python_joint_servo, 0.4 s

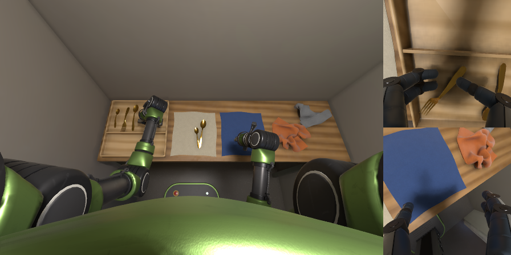R joints 10 -27 130 17 -83 97, 350 -290 140, 16 -42 -89, -40 -85 33, 126, tips 0 -75 146, 12 74 147, -12 74 147. L joints -8 6 83 -40 -93 -85, 499 229 38, 0 0 -100, 4 100 0, 29, tips 0 24 129, 12 -23 130, -12 -23 130. Torso joints 794. Base. Head 0 66. Camera 92 0 916, 41 0 -91, 0 -100 0
right.servo_j([0.173, -0.464, 2.261, 0.295, -1.445, 1.688])
right.gripper.move(0.126)
right.move_thumb(0.000, -0.075, 0.146)
right.move_index(0.012, 0.074, 0.147)
right.move_middle(-0.012, 0.074, 0.147)
left.servo_j([-0.147, 0.106, 1.445, -0.691, -1.623, -1.477])
left.gripper.move(0.029)
left.move_thumb(0.000, 0.024, 0.129)
left.move_index(0.012, -0.023, 0.130)
left.move_middle(-0.012, -0.023, 0.130)
torso.move(0.794)
base.move(0.000, 0.000, 0.000)
head.move(0.001, 1.150)

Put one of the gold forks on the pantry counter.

left.servo_j([-0.107, 0.068, 1.465, -0.689, -1.390, -1.720])
left.gripper.move(0.030)
left.move_thumb(0.000, 0.024, 0.130)
head.move(0.002, 1.149)
